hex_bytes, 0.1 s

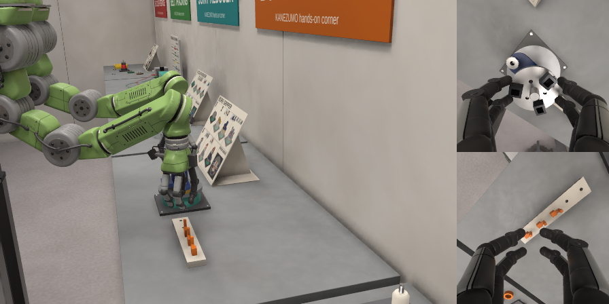R -142 489 1136, 0 100 0, 42 0 91, 22, tips 18 -19 146, 18 19 146, -18 20 147, -18 -19 146. L -186 489 1487, -1 100 -2, 82 -1 -57, 72, tips 18 47 147, 18 -42 146, -18 -42 147, -18 47 147. Base. Camera 645, -1 30 95, 100 3 0

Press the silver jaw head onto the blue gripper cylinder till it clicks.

800800800800800800D288008008008008008008008008008008008008017FF8178008008008B8800800800800800800800800800800800800800800800
